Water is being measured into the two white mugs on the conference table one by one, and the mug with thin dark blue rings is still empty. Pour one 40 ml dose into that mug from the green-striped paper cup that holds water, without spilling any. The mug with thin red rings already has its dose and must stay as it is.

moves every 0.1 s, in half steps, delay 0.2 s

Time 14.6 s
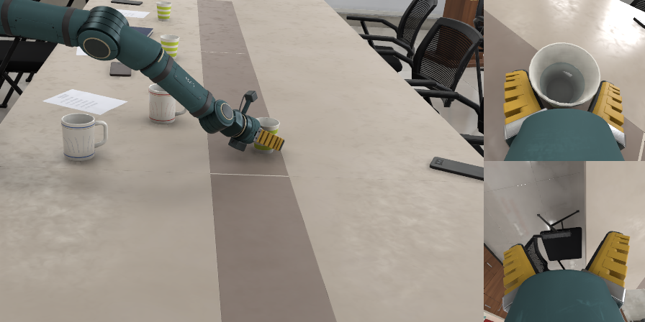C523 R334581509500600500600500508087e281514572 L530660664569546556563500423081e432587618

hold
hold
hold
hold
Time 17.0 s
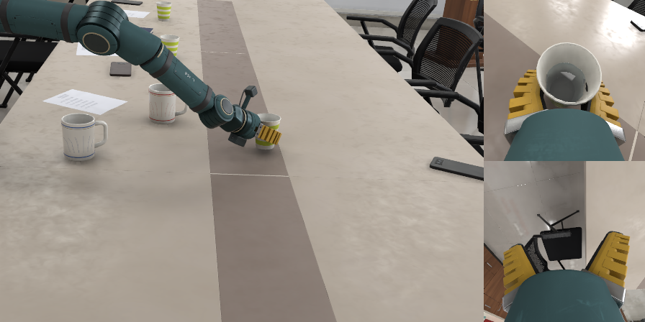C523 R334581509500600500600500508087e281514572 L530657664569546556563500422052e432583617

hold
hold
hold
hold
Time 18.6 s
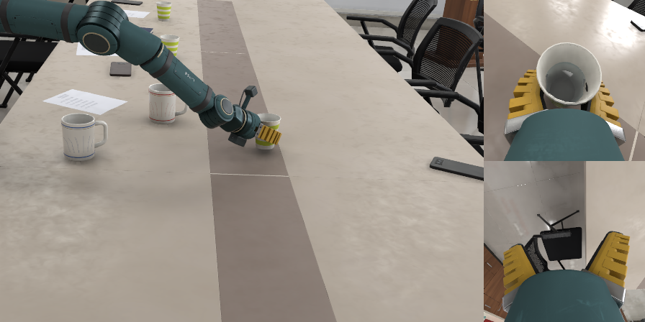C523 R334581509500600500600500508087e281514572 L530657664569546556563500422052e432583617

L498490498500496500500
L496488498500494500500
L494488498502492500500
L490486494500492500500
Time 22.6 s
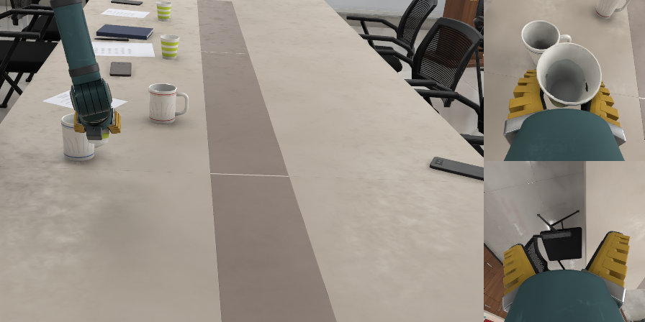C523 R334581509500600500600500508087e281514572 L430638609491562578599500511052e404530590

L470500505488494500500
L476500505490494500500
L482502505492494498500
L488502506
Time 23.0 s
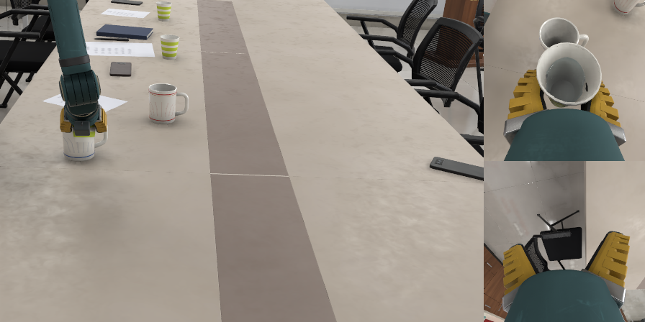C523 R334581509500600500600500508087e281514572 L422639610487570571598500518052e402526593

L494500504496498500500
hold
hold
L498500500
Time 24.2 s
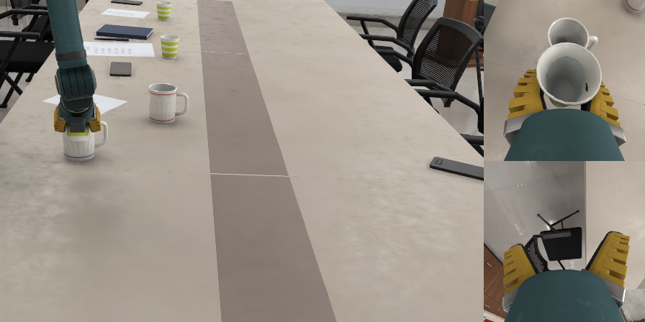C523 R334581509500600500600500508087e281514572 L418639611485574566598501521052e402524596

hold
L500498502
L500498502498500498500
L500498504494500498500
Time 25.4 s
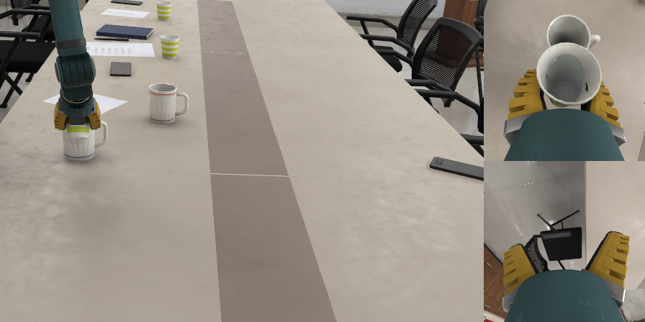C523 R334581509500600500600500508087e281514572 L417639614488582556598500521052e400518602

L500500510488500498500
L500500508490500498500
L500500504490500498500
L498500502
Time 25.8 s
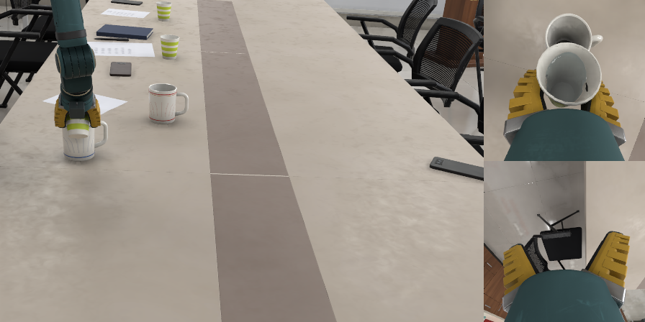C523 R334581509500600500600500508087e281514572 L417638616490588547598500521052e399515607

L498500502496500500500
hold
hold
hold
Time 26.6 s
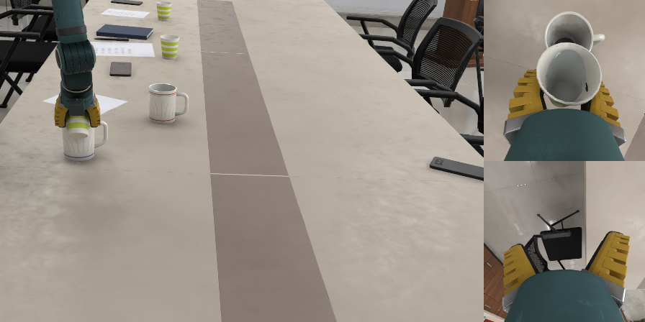C523 R334581509500600500600500508087e281514572 L417639617491590542598500521052e399514609

hold
hold
hold
hold
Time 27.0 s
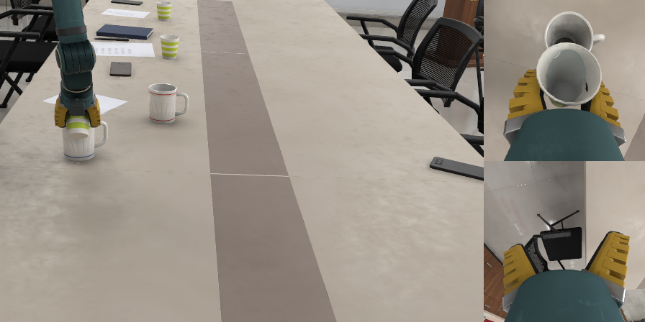C523 R334581509500600500600500508087e281514572 L417639617491590542598500521052e399514609

hold
L500498500498500498500
L500498500496500498500
L500500500494500500500
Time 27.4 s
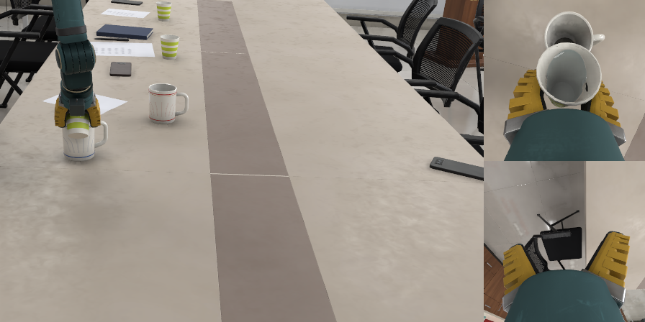C523 R334581509500600500600500508087e281514572 L417639617491590542598500521052e399514609

L500500500494500500500
L500500500494500498500
L500498500492500498500
L500498502492500498500
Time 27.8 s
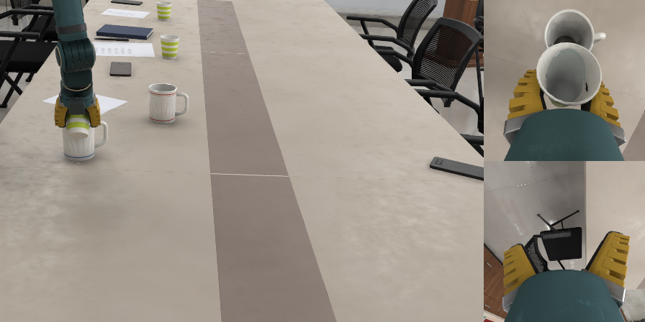C523 R334581509500600500600500508087e281514572 L417639617491592539598500521052e398513611

L500498500492500500500
L500498498492500500500
L500498498490500498500
L498498500490500498500
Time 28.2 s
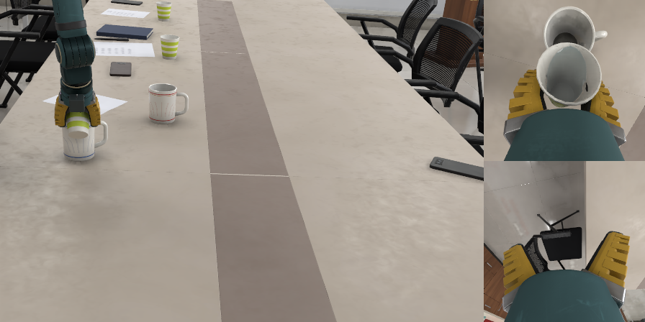C523 R334581509500600500600500508087e281514572 L417638617493594533598500521052e398512613

L498500500492500498500
L500500500492500498500
L500498500492500498500
L500498498494500500500
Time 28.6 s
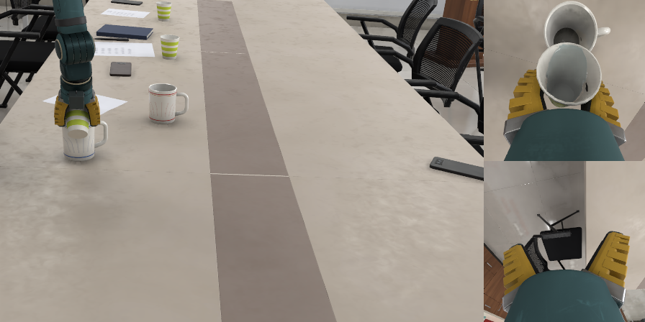C523 R334581509500600500600500508087e281514572 L417638617494596527598500521052e397511615

L500498498494500500500
L500498500494500498500
hold
L498500500498500500500
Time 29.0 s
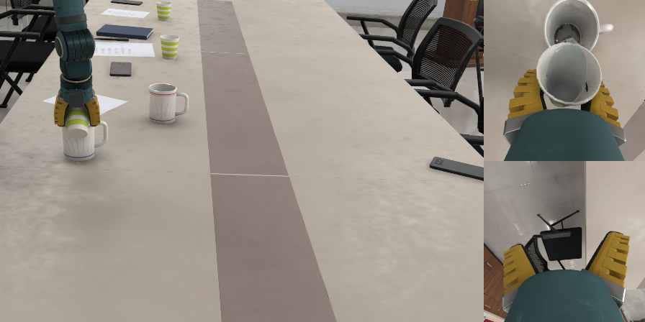C523 R334581509500600500600500508087e281514572 L417638617495597523598500521052e396510617

L500500500498500500500
hold
hold
hold
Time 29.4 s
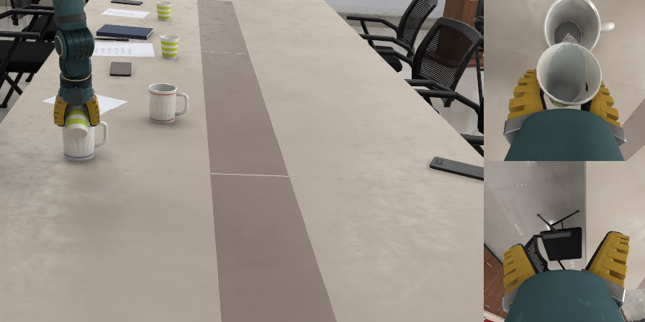C523 R334581509500600500600500508087e281514572 L417638617496598520598500521052e396510618

hold
hold
hold
hold
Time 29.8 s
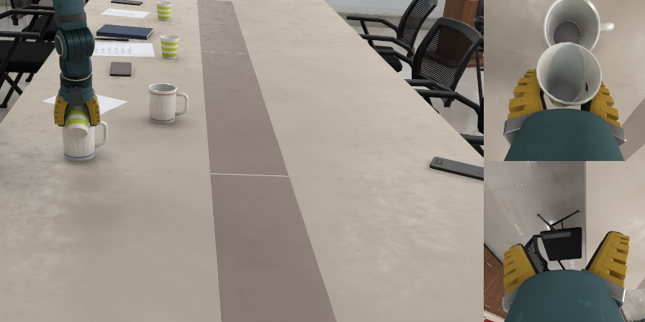C523 R334581509500600500600500508087e281514572 L417638617496598520598500521052e396510618

hold
hold
hold
hold
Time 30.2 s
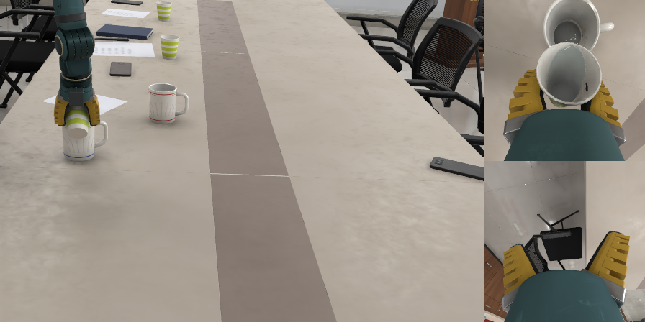C523 R334581509500600500600500508087e281514572 L417638617496598520598500521052e396510618

hold
hold
hold
hold
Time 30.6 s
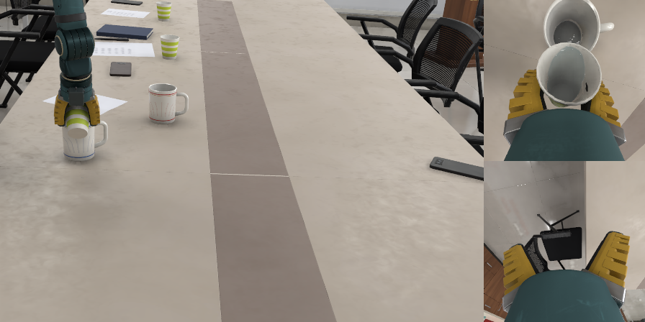C523 R334581509500600500600500508087e281514572 L417638617496598520598500521052e396510618

hold
hold
hold
hold
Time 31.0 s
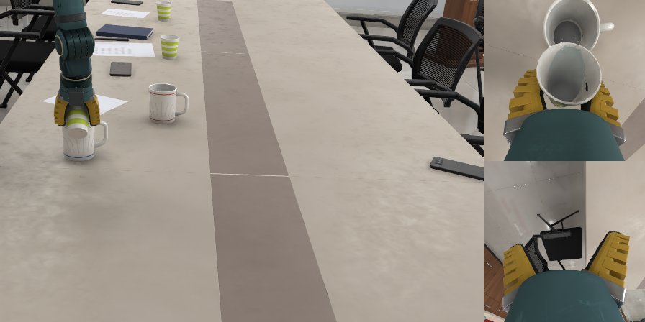C523 R334581509500600500600500508087e281514572 L417638617496598520598500521052e396510618

hold
hold
hold
hold
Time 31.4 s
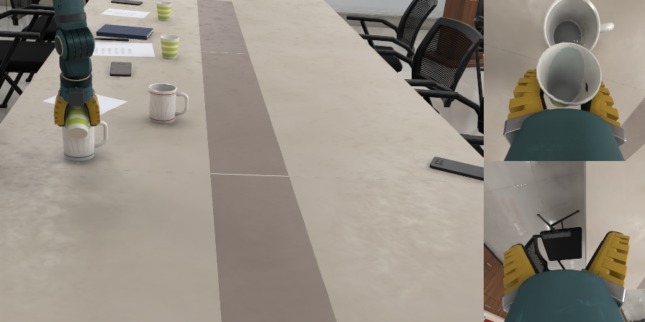C523 R334581509500600500600500508087e281514572 L417638617496598520598500521052e396510618

hold
hold
hold
hold
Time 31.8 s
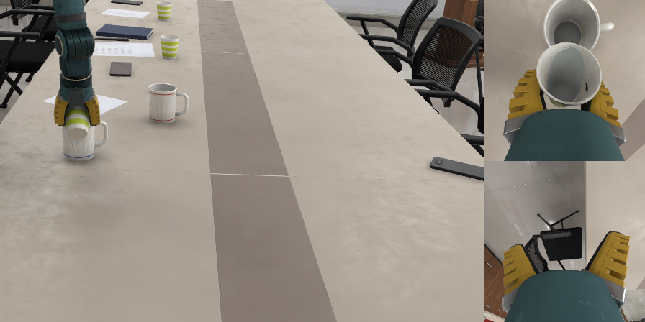C523 R334581509500600500600500508087e281514572 L417638617496598520598500521052e396510618

hold
hold
hold
hold
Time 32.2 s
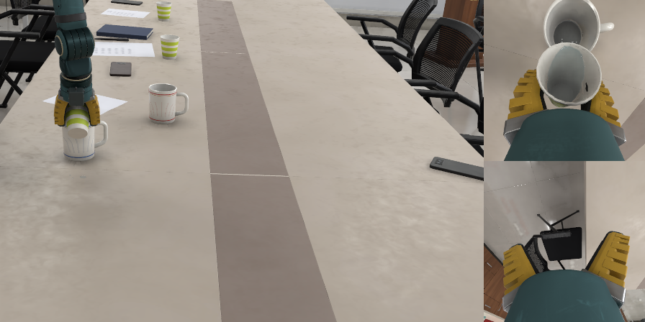C523 R334581509500600500600500508087e281514572 L417638617496598520598500521052e396510618

hold
hold
hold
hold
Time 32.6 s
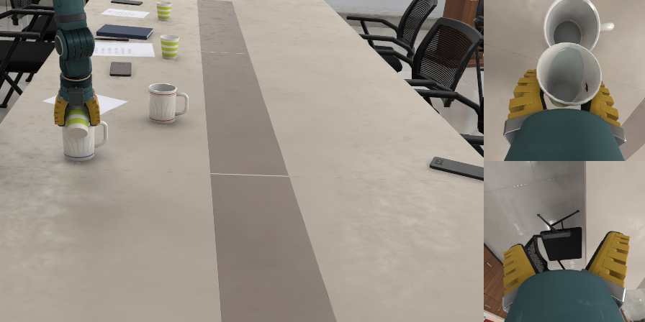C523 R334581509500600500600500508087e281514572 L417638617496598520598500521052e396510618

hold
hold
hold
hold
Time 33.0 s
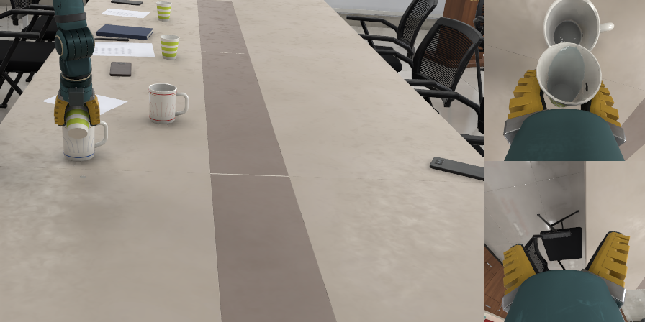C523 R334581509500600500600500508087e281514572 L417638617496598520598500521052e396510618

hold
hold
hold
hold
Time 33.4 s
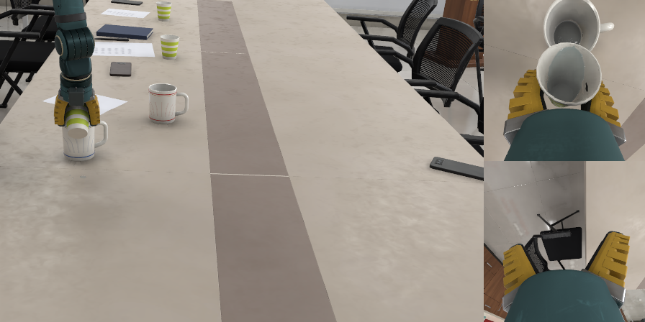C523 R334581509500600500600500508087e281514572 L417638617496598520598500521052e396510618

hold
hold
hold
L498498500498500500500
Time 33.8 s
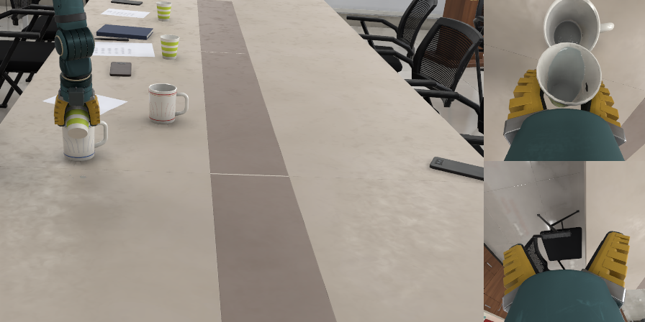C523 R334581509500600500600500508087e281514572 L417638617496598520598500521052e396510618

L500496502
L500496504496500500500
L500498504496500500500
L500498506496500498500
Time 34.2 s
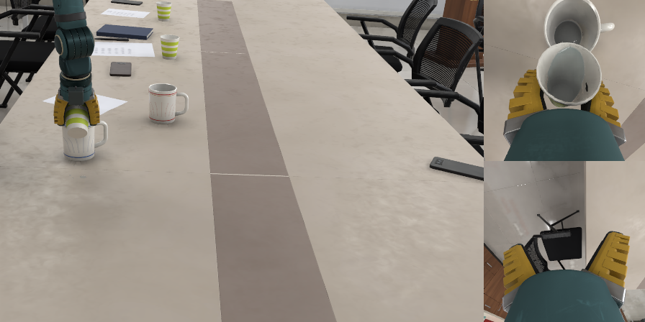C523 R334581509500600500600500508087e281514572 L416638617496598519598500521052e396509619

L500496504496500498500
L500496504496500500500
L500498502496500500500
hold
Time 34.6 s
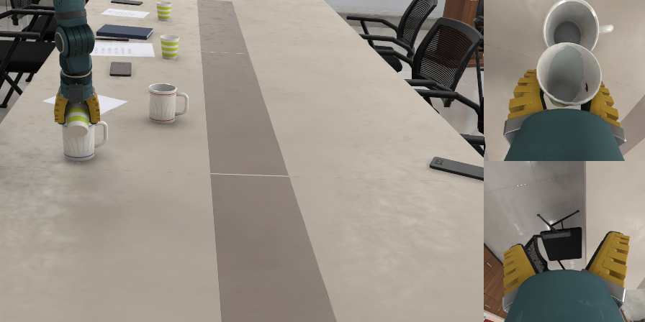C523 R334581509500600500600500508087e281514572 L416637618497599516598500521052e395508621

hold
hold
L500498502
hold
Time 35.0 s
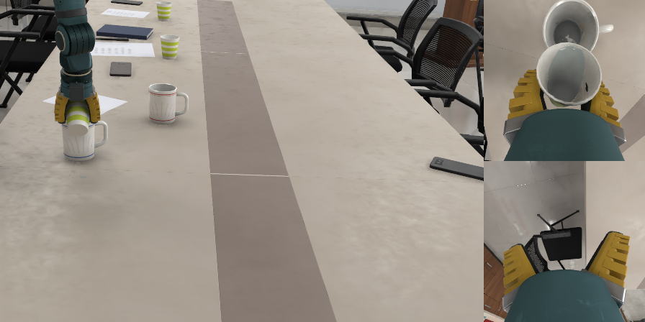C523 R334581509500600500600500508087e281514572 L417637618497599514598500521052e395508622

hold
hold
hold
hold
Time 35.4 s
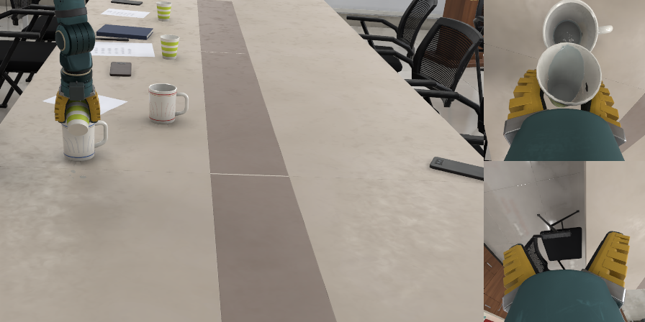C523 R334581509500600500600500508087e281514572 L417637619497599514598500521052e395508622

hold
hold
hold
hold
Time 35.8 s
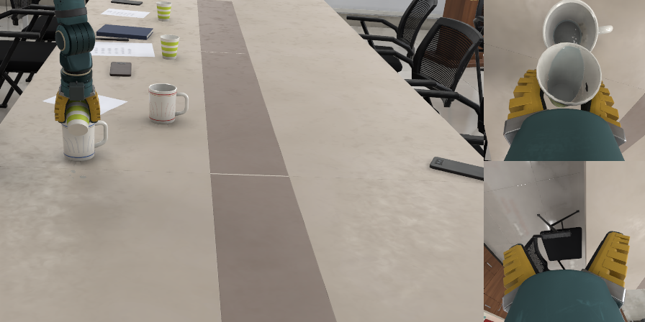C523 R334581509500600500600500508087e281514572 L416637619497599514598500521052e395508622

hold
hold
hold
hold
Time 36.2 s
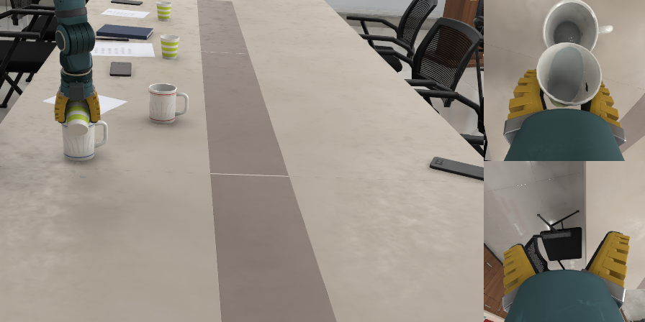C523 R334581509500600500600500508087e281514572 L417637619497599514598500521052e395508622

hold
hold
hold
hold
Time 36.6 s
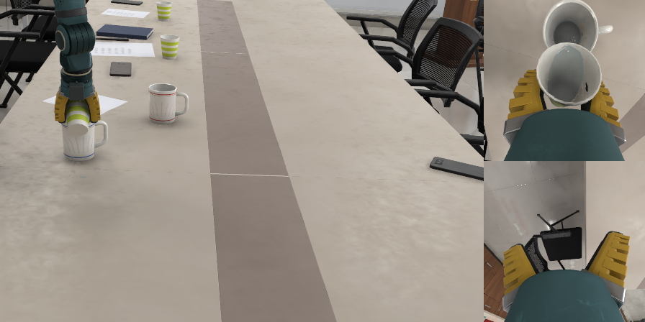C523 R334581509500600500600500508087e281514572 L417637619497599514598500521052e395508622

hold
hold
hold
hold
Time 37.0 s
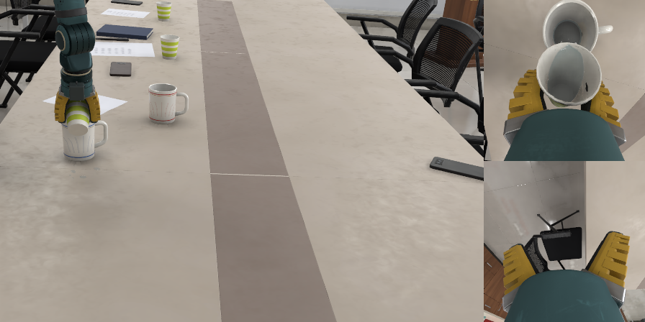C523 R334581509500600500600500508087e281514572 L417637619497599514598500521052e395508622

hold
hold
hold
hold
